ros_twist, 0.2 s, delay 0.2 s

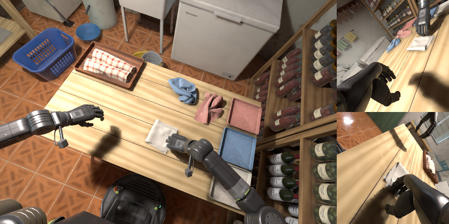R 433 -111 25, 17 -12 -98, 1 99 -12, 43, tips 15 19 125, 22 77 126, 4 76 125, -13 76 122, -28 78 109. L 390 291 112, 15 -9 -98, -81 56 -17, 36, tips 15 -21 124, 21 -72 125, 4 -73 125, -12 -73 121, -27 -75 109. Base. Camera 251 -48 858, 39 5 -92, 34 -93 9

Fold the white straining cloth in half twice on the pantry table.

right_twist: {linear: {x: 0.005, y: 0.013, z: 0.007}, angular: {x: 0.13, y: 0.03, z: -0.71}}
right_gripper: {position: 0.045}
right_thumb: {thumb_x: 0.000, thumb_y: 0.000, thumb_z: 0.000}
right_index: {index_x: -0.003, index_y: -0.014, index_z: -0.006}
right_middle: {middle_x: 0.000, middle_y: 0.000, middle_z: 0.000}
right_ring: {ring_x: 0.000, ring_y: 0.000, ring_z: 0.000}
right_little: {little_x: 0.000, little_y: 0.000, little_z: 0.000}
left_twist: {linear: {x: 0.000, y: 0.000, z: 0.000}, angular: {x: 0.00, y: 0.00, z: 0.00}}
left_gripper: {position: 0.036}
left_thumb: {thumb_x: 0.000, thumb_y: 0.000, thumb_z: 0.000}
left_index: {index_x: 0.000, index_y: 0.000, index_z: 0.000}
left_middle: {middle_x: 0.000, middle_y: 0.000, middle_z: 0.000}
left_ring: {ring_x: 0.000, ring_y: 0.000, ring_z: 0.000}
left_little: {little_x: 0.000, little_y: 0.000, little_z: 0.000}
cmd_vel: {linear: {x: 0.000, y: 0.000}, angular: {z: 0.00}}
